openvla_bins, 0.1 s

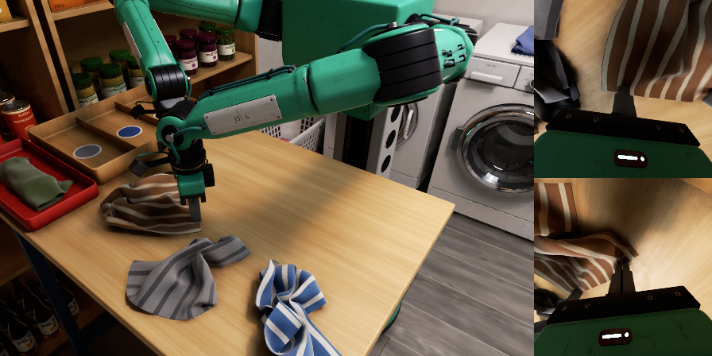R -200 -16 934, 7 90 43, 13 -44 89, 2. L -147 77 819, 1 82 58, -22 -56 80, 0. Base. Camera 551, -1 -81 -58

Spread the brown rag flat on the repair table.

128 128 128 128 128 128 0 128 127 127 128 128 128 8 128 128 128
